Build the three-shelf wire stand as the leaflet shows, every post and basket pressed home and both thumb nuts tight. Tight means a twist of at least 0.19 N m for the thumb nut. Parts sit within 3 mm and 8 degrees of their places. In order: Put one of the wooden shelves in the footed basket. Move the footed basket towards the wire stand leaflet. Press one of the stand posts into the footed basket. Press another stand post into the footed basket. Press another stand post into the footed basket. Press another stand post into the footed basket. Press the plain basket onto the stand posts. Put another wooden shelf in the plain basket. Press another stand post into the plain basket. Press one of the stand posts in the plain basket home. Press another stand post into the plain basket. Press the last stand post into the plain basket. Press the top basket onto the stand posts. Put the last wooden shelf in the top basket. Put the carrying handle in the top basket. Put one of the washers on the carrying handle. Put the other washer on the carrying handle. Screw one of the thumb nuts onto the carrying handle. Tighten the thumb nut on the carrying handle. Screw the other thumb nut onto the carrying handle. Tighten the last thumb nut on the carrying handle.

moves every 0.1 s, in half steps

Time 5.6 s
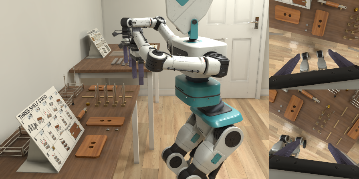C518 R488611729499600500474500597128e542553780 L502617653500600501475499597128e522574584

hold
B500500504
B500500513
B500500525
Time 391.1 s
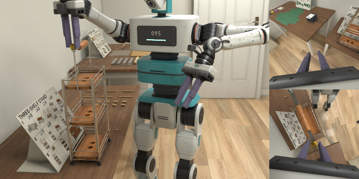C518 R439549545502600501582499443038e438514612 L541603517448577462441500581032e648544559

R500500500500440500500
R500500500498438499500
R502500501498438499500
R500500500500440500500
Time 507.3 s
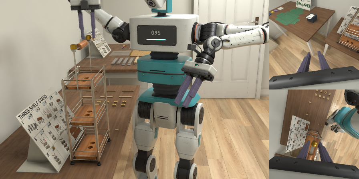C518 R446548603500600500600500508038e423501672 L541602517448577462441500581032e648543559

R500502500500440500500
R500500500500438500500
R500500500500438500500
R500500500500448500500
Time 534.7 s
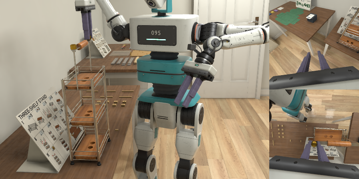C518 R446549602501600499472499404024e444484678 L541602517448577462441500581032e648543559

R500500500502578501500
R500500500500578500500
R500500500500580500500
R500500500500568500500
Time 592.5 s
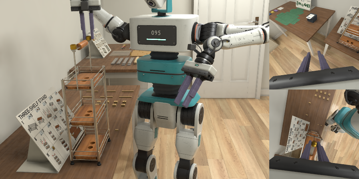C518 R446549603501600501600499495025e425499672 L541602517448577463441500581032e648543559

R500500500500580500500
R500500500500580500500
R500500500500580500500
R500500500500572500500
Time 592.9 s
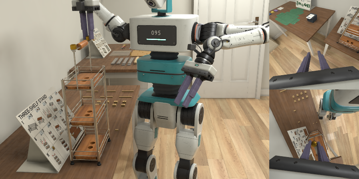C518 R446549602501600500580499440025e429495675 L541602517448577463441500581032e648543559

R500500500500552500500
R500500500499534502500
R500500500500526500500
R500500500500526500500
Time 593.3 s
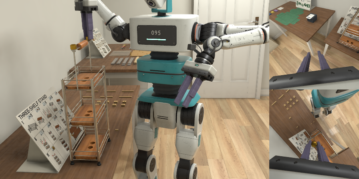C518 R446549602501600500561500421024e433492676 L541602517448577462441500581032e648543559

R500500500500526500500
R500500500500526500500
R500500500500526500500
R500500500500526500500
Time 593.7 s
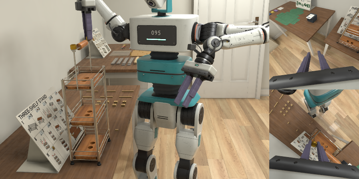C518 R446549602501600500544500410025e435490677 L541602517448577462441500581032e648543559

R500500500500526500500
R500500500500528500500
R500500500500528500500
R500500500500526500500
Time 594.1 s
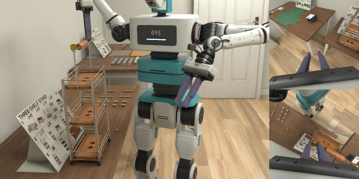C518 R446549602501600500525499403025e437488677 L541602517448577462441500581032e648543559

R500500500500526500500
R500500500500526500500
R500500500500526500500
R500500500500528500500
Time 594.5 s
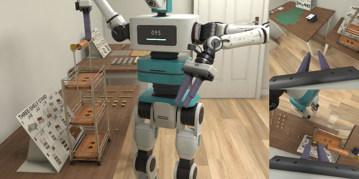C518 R446549602501600499506499400025e440487678 L541602517448577462441500581032e648543559

R500500500500528500500
R500500500500534500500
R500500500500554500500
R502500501500572500500
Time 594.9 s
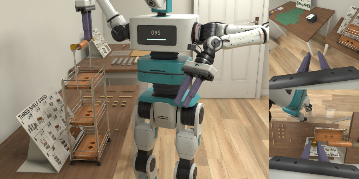C518 R446549602500600499472499404025e444484678 L541602517448577462441500581032e648543559

R500500500499572502500
R499500502500552500500
R499500502500534500500
R500500500500526500500
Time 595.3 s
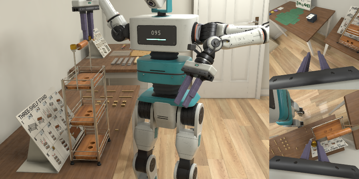C518 R445549602500600499440499420025e445484678 L541602517448577463441500581032e648543559

R500500500500526500500
R500500500500526500500
R500500500500526500500
R500500500500528500500
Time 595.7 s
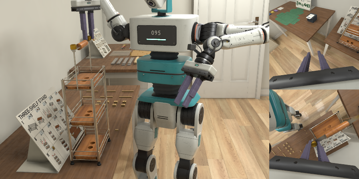C518 R445549603500600499426499433025e445484678 L541602517448577462441500581032e648543559

R500500500500528500500
R500500500500522500500
R500500500500512500500
hold
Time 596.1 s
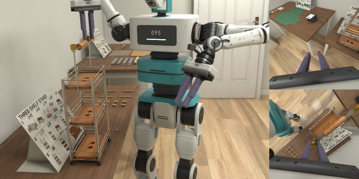C518 R445549603500600500417500443024e445484678 L541602517448577462441500581032e648543559

R500500500500500500497
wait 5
R500500500500500500514
hold
hold
hold
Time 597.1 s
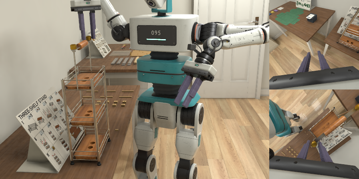C518 R445549603500600500418500443038e445484678 L541602517448577462441500581032e648543559

hold
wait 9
R500500500500490500500
R500500500500466500500
R500500500500446500500
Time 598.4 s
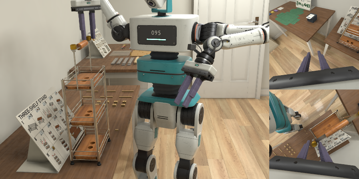C518 R445549603500600499428499430038e443485678 L541602517448577462441500581032e648543559

R500500500500440500500
R500500500500440500500
R500500500500438500500
R498500499500438500500
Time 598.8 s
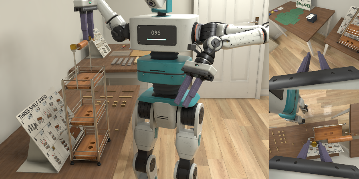C518 R446549602500600499467499406038e438488677 L541602517448577463441500581032e648543559

R500500500500440500500
R500500500500440500500
R500502500502438501500
R500500500500438500500
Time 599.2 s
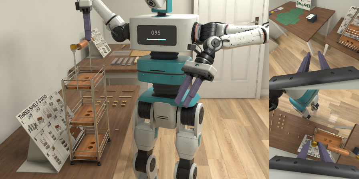C518 R446549602500600500513500401038e433492676 L541602517448577462441500581032e648543559

R500500500500440500500
R500500500500440500500
R500500500500438500500
R500500500500438500500
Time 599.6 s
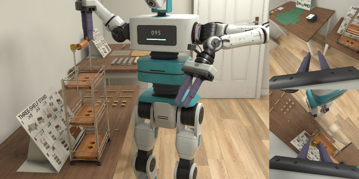C518 R446549602500600500556500417038e429495675 L541602517448577462441500581032e648543559

R500500500500440500500
R500500500500440500500
R500500500500438500500
R500500500500438500500
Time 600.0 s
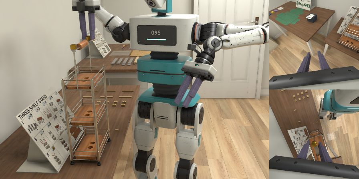C518 R446549603500600500587500451038e426498674 L541602517448577462441500581032e648543559

R500500500500440500500
R500500500500440500500
R500500500500438500500
R500502500500438500500
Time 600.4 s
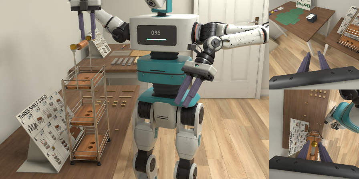C518 R446549603500600500600500496038e424500672 L541602517448577462441500581032e648543559

R500500500502438501500
R500500500502440501500
R501500498500440500500
R500500500500438500500
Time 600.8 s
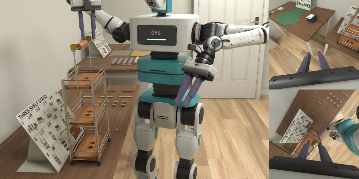C518 R446549603499600500591500541038e422502671 L541602517448577462441500581032e648543559

R500500500500448500500
R500500500500472500500
hold
hold
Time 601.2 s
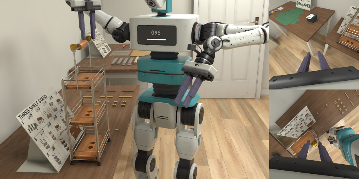C518 R446549603499600500582501557038e421503670 L541602517448577462441500581032e648543559

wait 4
R500500500500500500497
hold
hold
hold
R500500500500500500497
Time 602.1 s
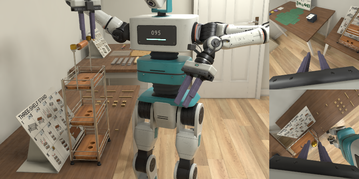C518 R446549603499600500582501557035e421503670 L541602517448577462441500581032e648543559

hold
R500500500500500500497
hold
R500500500500500500497
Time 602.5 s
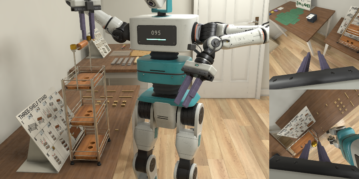C518 R446549603499600500582501557030e421503670 L541602517448577462441500581032e648543559

hold
R500500500500500500497
hold
R500500500500500500497
hold
hold
hold
R500500500500500500497
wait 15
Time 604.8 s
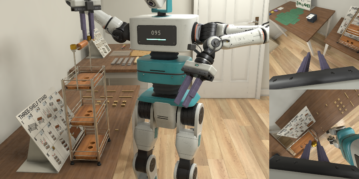C518 R446549603499600500582500557024e421503670 L541602517448577462441500581032e648543559

R500500500500512500500
R500500500500544500500
R500500500500570500500
R500500500500570500500
